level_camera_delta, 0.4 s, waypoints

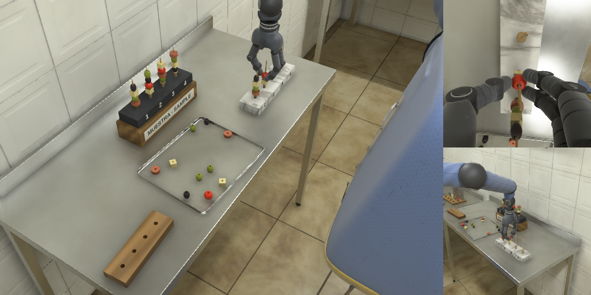R 157 965 1346, 0 100 0, 85 0 -52, 15, tips 0 -19 177, 15 18 178, -15 18 178. Base. Camera 1070, 0 71 71, 100 0 0

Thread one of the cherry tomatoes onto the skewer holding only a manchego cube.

R500504500500500501502t500498500i500502500m500502500 B500500500
